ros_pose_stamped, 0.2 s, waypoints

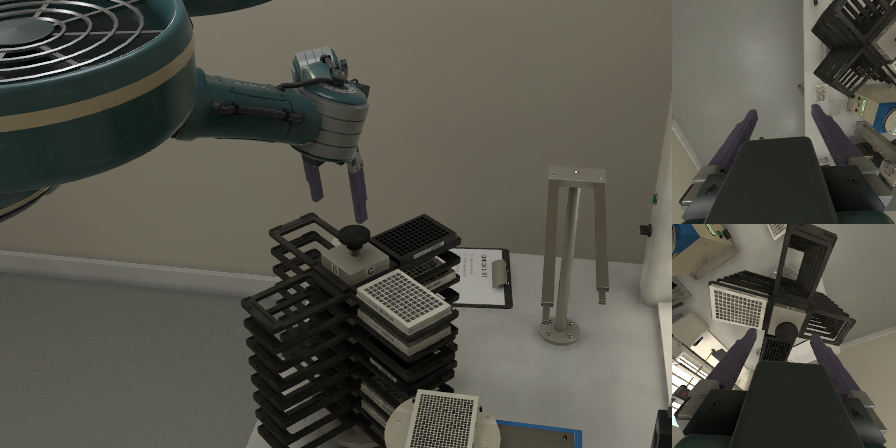R 398 -325 1260, 15 -5 -99, 51 86 3, 80. L 349 -11 1370, 0 0 -100, 0 -100 0, 80. Camera -724 -612 1955, 82 21 -53, 22 -97 -5
right_pose: {position: {x: 0.3983, y: -0.3250, z: 1.2601}, orientation: {x: 0.266, y: 0.961, z: -0.006, w: 0.078}}
right_gripper: {position: 0.0800}
left_pose: {position: {x: 0.3487, y: -0.0107, z: 1.3697}, orientation: {x: 1.000, y: 0.000, z: -0.001, w: 0.000}}
left_gripper: {position: 0.0800}

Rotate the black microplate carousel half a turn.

right_pose: {position: {x: 0.3935, y: -0.3220, z: 1.2621}, orientation: {x: 0.266, y: 0.961, z: -0.006, w: 0.077}}
left_pose: {position: {x: 0.3489, y: -0.0107, z: 1.3696}, orientation: {x: 1.000, y: 0.000, z: 0.000, w: 0.000}}
